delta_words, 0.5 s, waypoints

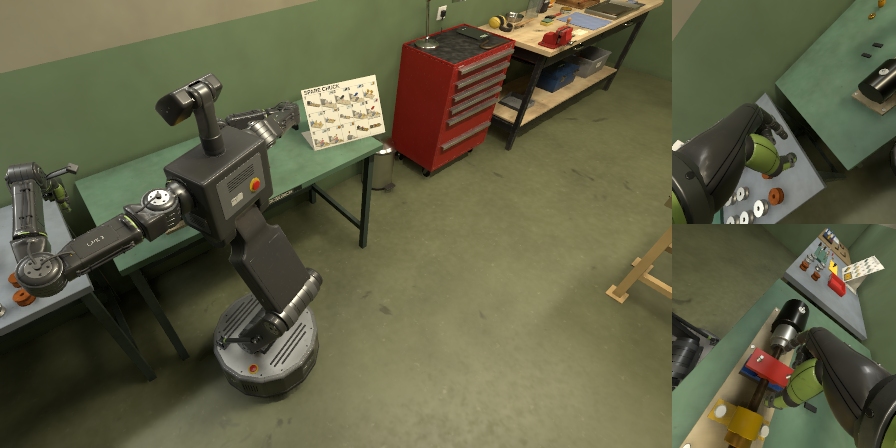R -529 1013 1276, 5 100 -6, -76 0 -64, 55, tips 15 -1 125, 15 93 125, 6 44 75, -10 40 67, -22 39 60. L -858 824 906, 0 100 0, 49 0 -87, 13, tips 15 -27 124, 15 -67 125, 6 -43 74, -10 -40 66, -21 -39 59. Base. Camera 1980, 0 71 71, 100 0 0

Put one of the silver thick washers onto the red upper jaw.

R right 52 down 17 away 92 tipaway 0 close 27t502519481i501483482m500500500r500500500l500500500 L right 1 cw 1 open 1t500500500i500500500m500500500r500500500l501500499 B500500500
